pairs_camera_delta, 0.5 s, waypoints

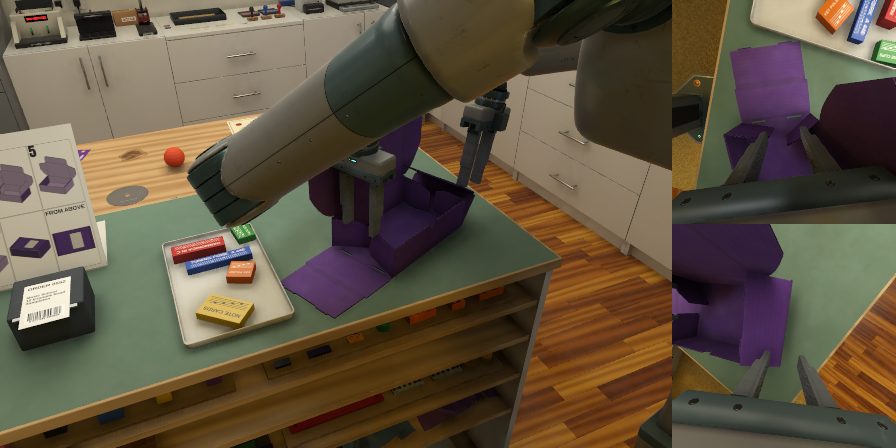R 303 -102 1181, -16 92 37, 68 -18 71, 50. L 51 -2 1057, 2 83 56, -73 -37 58, 59. Base. Camera 662, -3 -84 -55

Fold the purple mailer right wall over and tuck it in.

R: position x=-46 y=+25 z=-37 rotation rx=-2.1 ry=-0.9 rz=+1.4 grip=+8 | L: position x=+4 y=+14 z=+5 rotation rx=-1.5 ry=+1.1 rz=-0.6 grip=+1 | base forward=+0 left=+0 turn_left=+0.0
